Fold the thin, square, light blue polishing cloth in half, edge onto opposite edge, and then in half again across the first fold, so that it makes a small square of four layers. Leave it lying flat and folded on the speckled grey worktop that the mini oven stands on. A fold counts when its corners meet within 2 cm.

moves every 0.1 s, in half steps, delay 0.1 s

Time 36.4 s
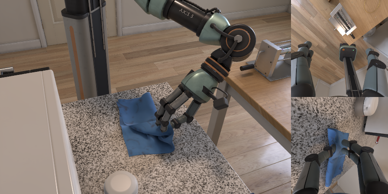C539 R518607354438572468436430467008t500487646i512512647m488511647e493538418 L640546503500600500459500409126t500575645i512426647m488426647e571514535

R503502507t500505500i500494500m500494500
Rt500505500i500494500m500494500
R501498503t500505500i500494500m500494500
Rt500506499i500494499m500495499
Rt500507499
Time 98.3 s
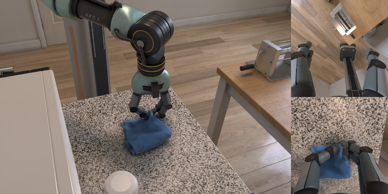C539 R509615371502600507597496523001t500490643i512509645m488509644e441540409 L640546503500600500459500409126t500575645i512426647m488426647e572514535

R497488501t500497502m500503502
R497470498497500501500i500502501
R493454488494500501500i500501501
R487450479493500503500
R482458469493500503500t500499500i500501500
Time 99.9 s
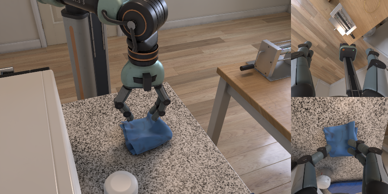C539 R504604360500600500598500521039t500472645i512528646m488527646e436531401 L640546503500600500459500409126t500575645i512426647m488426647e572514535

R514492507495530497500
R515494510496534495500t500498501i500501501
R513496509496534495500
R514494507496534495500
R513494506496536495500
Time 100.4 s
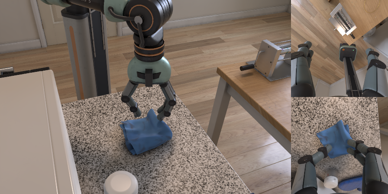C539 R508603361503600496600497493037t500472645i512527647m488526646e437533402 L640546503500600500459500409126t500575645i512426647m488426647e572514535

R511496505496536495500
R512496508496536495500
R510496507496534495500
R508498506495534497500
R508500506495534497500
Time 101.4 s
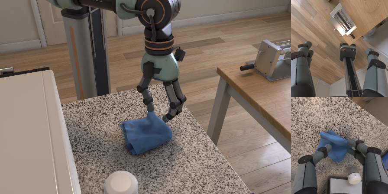C539 R514603363505599486573486433037t500472646i512527647m488526646e440538407 L640546503500600500459500409126t500575645i512426647m488426647e572514535

R504502505497534498500
R504504505497534498500
R503504502496536495500
R502506504496534495500
R502510504495528497500
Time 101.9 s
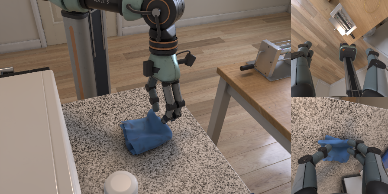C539 R516604363504598481546482413037t500472646i512527647m488526646e442541410 L640546503500600500459500409126t500575645i512426647m488426647e572514535

R502516504497522498500
R502526504
R501534503
R501530503
R499522502t500497500i500502500m500503501
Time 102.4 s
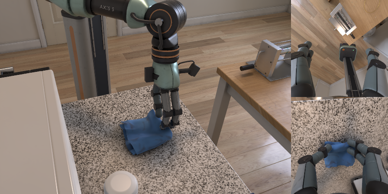C539 R517611363502598479531479407037t500472646i512527647m488526646e445544414 L640546503500600500459500409126t500575645i512426647m488426647e572514535

R500510500503500499500
R499504497506498499500t500495500i500504500m500504500
R501504496506498499500t500493501i500504500m500504500
R501502496504498501500t500493501
R501502496504498501500t500491501i500504500m500504500
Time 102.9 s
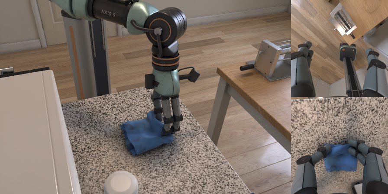C539 R517613363503598482532483407043t500470645i512531647m488530647e448544413 L640546503500600500459500409126t500575645i512426647m488426647e572514535

R501504496504498501500t500491501m500504500
R499504497503498499500t500489501i500505500m500505500
R499504497503498499500t500490501m500504500
R499504497504498501500t500488500i500505500m500505500
R499504497t500489500
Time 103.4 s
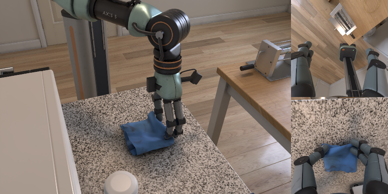C539 R518613361503599486534486407055t500463645i512535647m488535647e450543412 L640546503500600500459500409126t500575645i512426647m488426647e572514535

Rt500491500
R494500501
R491482503500498500500
R484462502503498499500t500502501i500498500m500498500
R464450500507498500500t500511499i500494499m500494499
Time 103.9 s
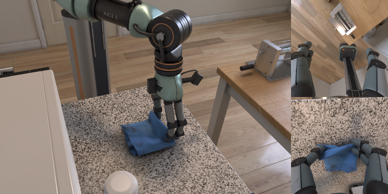C539 R518612361502599488535488407068t500453645i512538647m488538647e450543410 L640546503500600500459500409126t500575645i512426647m488426647e572514535

R442452497511496502500t500518499i500489499m500489499
R429468498511494502500t500502500i500497500m500497500
R428486500511496502500t500504501i500492501m500492501
R438498499509496501500t500510501i500496501m500496501
R448502499506498502500t500512500i500495500
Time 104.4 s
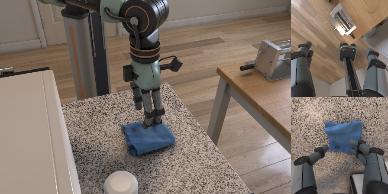C539 R501603360501600497539497408048t500464646i512530647m488529647e431528399 L640546503500600500459500409126t500575645i512426647m488426647e572514535

R460504502503498502500t500506500i500495500m500495500
R472502503t500504499i500496499m500497499
R484500502t500512496i500489497m500489497
R493498503503500499500t500501500i500499500m500499500
Rt500506498i500496499m500495499
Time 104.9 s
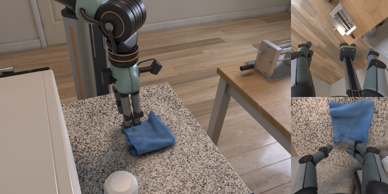C539 R494605360500600500540500408024t500480644i512520645m488521645e427523398 L640546503500600500459500409126t500575645i512426647m488426647e572514535

R499496502500500500500t500495502i500503502m500503502
R498496503497500501500t500500501i500499501m500499501
R497494508494496501500t500501500i500499500m500499500
R495492511491490503500t500501501i500498500m500499500
R492490516486484507500t500504499i500497499m500497499
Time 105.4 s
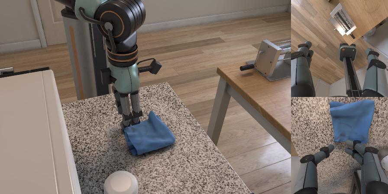C539 R494604360500600499541499409025t500479645i512521647m488521647e426522397 L640546503500600500459500409126t500575645i512426647m488426647e572514535

R491488521480478508500t500499500i500501500m500501500
R490488522477476509500t500499500i500501500m500500501
R487488523477476509500i500501501m500501501
R489490524479474510500
R489490524476474511500
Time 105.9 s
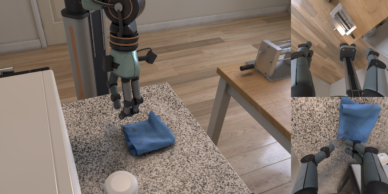C539 R491602364494598480558487420024t500479645i512520646m488520647e422522400 L640546503500600500459500409126t500575645i512426647m488426647e572514535

R490492522476474511500
R488492521477476509500
R487492523477476509500
R487494523476474511500
R488496521476474511500
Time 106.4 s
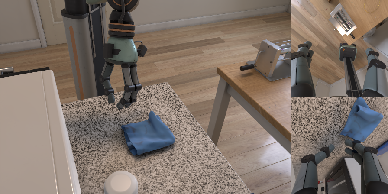C539 R488600369493591458577478440024t500479645i512520647m488520647e417526408 L640546503500600500459500409126t500575645i512426647m488426647e572514535

R489498519476474511500
R489498519476476511500
R489500519477476509500
R491500518477474509500
R489502517476474511500
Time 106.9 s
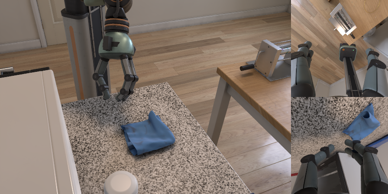C539 R486600373497579439591476465024t500479645i512520647m488520647e411534423 L640546503500600500459500409126t500575645i512426647m488426647e572514535

R489502517474474509500
R490504515476474508500
R490506515477474509500
R491506513476474511500
R492508512474476509500
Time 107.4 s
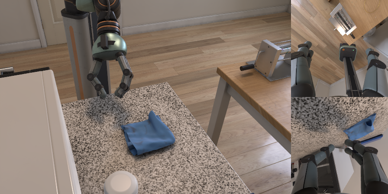C539 R484601377508564424598480494024t500479645i512520647m488520647e406537441 L640546503500600500459500409126t500575645i512426647m488426647e572514535

R492510512476476508500
R492510509477474509500
R493510507477474509500
R493512507480476508500
R494512506481480507500
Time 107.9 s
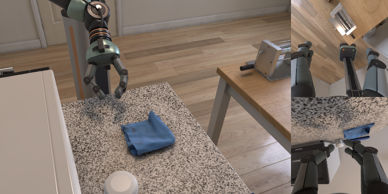C539 R483603379522547415598491520024t500479645i512520647m488520647e404537451 L640546503500600500459500409126t500575645i512426647m488426647e572514535

R496510502484482506500
R498510503487486506500
R499516502492492504500
R500520500
R498512499
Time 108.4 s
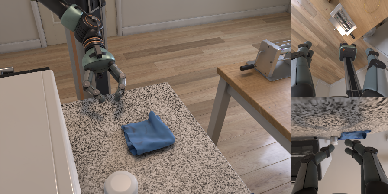C539 R482607380532538413594500535024t500479645i512520647m488520647e404537454 L640546503500600500459500409126t500575645i512426647m488426647e572514535

hold
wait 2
R499498502
hold
R498498499
hold
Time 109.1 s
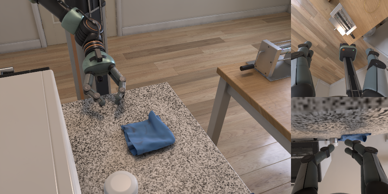C539 R482609379532538413594500535024t500479645i512520647m488520647e405538454 L640546503500600500459500409126t500575645i512426647m488426647e572514535

hold
hold
R496494499500492500500t500495501i500505500m500505500
R493490496502484501500
R491486492505478503500t500496500
R489486488506472506500
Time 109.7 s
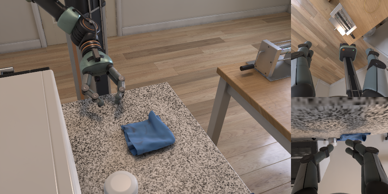C539 R482607378539539416591501542032t500475646i512524647m488524647e400533448 L640546503500600500459500409126t500575645i512426647m488426647e572514535

R488488485506468506500
R488488485506468506500
R488490485506466506500
R488494485506466506500
R488498482506466506500
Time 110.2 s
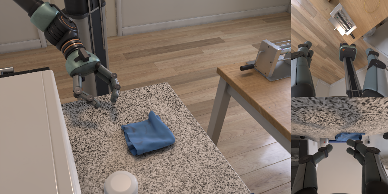C539 R480605375557545432576502565034t500474645i512525647m488525647e394520431 L640546503500600500459500409126t500575645i512426647m488426647e572514535

R488498482506466506500
R486500481506468506500
R484504480506468506500
R484504480504468505500
R488504482504472505500
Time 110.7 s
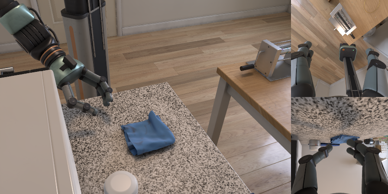C539 R477606370572553455551502586034t500474645i512525647m488525647e397507412 L640546503500600500459500409126t500575645i512426647m488426647e572514535

R488504485505478503500
R492502487505482503500
R494502491503484502500
R494502494502488501500
R495500497
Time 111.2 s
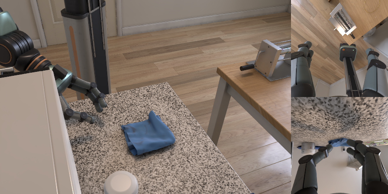C539 R474608366578557473532500595034t500474645i512525647m488525647e401504406 L640546503500600500459500409126t500575645i512426647m488426647e572514535

hold
hold
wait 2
R499496504
hold
hold
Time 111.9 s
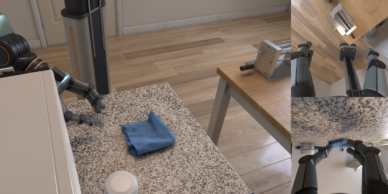C539 R474608365578557475530500595034t500474645i512525647m488525647e401504406 L640546503500600500459500409126t500575645i512426647m488426647e572514535

hold
Rt500492500i500508499m500508499
Rt500486500i500514499m500514499
Rt500487500i500513500m500513500
Rm500508500
hold
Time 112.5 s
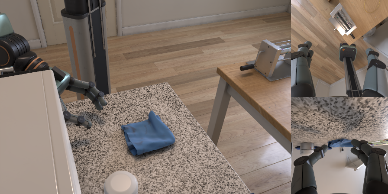C539 R474608365578557475530500595060t500461645i512538647m488538647e401504405 L640546503500600500459500409126t500575645i512426647m488426647e572514535

hold
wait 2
R506494502501506503500t500509500i500492500m500492500
R512494501501514506500t500512500i500488500m500488500
R513494502502518508500t500512500i500488500m500488500
R516494501503520507500
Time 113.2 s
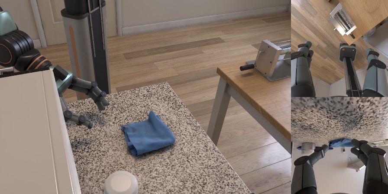C539 R475607365576559472535500594050t500466646i512533647m488533647e402502404 L640546503500600500459500409126t500575645i512426647m488426647e572514535

R518492502504520508500t500508498i500494498m500494498
R519492501504522508500t500504500i500496500m500496500
R519494501504522508500t500506499i500494499m500495499
R520492499506522506500t500500501i500499501m500500501
R521492497507522507500t500505499i500496499m500496499
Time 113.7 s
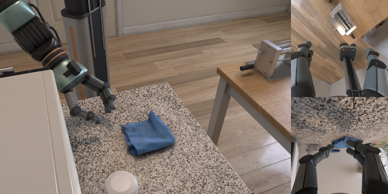C539 R481606364564565460554499584028t500478645i512523646m488523646e404500400 L640546503500600500459500409126t500575645i512426647m488426647e572514535

R524490497509522508500t500499501i500500501m500500501
R524490497509522508500
R527492496511524509500t500497501
R528490494514526512500
R529490496518526512500
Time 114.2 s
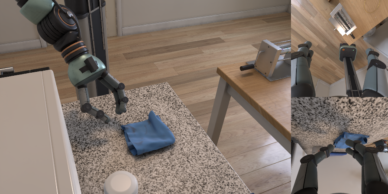C539 R487605362551573454569498572028t500477646i512522647m488523647e407501398 L640546503500600500459500409126t500575645i512426647m488426647e572514535

R532490495520524513500
R532490492523524516500
R529492493525522517500
R526494493528518516500
R526496493528516516500
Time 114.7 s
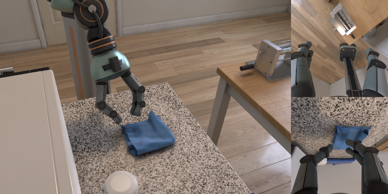C539 R496603360528588462585496552029t500476646i512522647m488523647e414510397 L640546503500600500459500409126t500575645i512426647m488426647e572514535

R523498494529514517500
R519500496529514517500
R517504497528512516500
R514510497526510515500
R509516497524508514500
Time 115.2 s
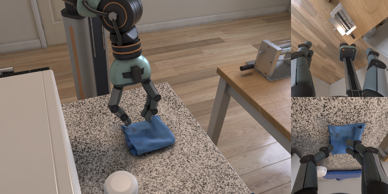C539 R501604358511598483591497541029t500476646i512522647m488523647e425524400 L640546503500600500459500409126t500575645i512426647m488426647e572514535

R504520498520508513500
R502524501513506509500
R499528502508502506500
R496526502504500501500
R496520502502500497500
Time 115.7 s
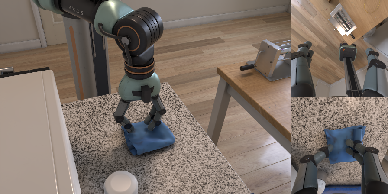C539 R502611358501600500593499535029t500476646i512522647m488523647e438534403 L640546503500600500459500409126t500575645i512426647m488426647e571514535

R497512501501502496500
R499506502
R504502512
R511502524
R518502541
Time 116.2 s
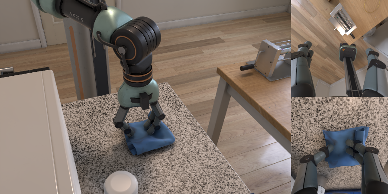C539 R503614358503600501594497535029t500477645i512522647m488523647e439535404 L640546503500600500459500409126t500575645i512426647m488426647e571514535

R524502557
R528502567
R532502574
R533502577
R534502575
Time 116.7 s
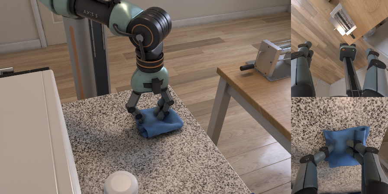C539 R510614372503600500594497535029t500477645i512522647m488523647e439541411 L640546503500600500459500409126t500575645i512426647m488426647e572514535

R532502572
R529502568
R525502560
R522502550
R516502537
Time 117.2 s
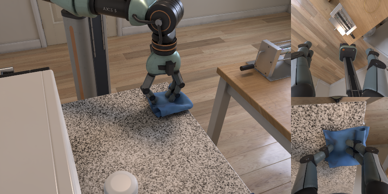C539 R518614390503600501594497535029t500477645i512522647m488523647e444549423 L640546503500600500459500409126t500575645i512426647m488426647e572514535

R512502529
R505496518
R502488508t500499501
R502472504498500506500
R506452502494500516500t500499500i500501500m500501500
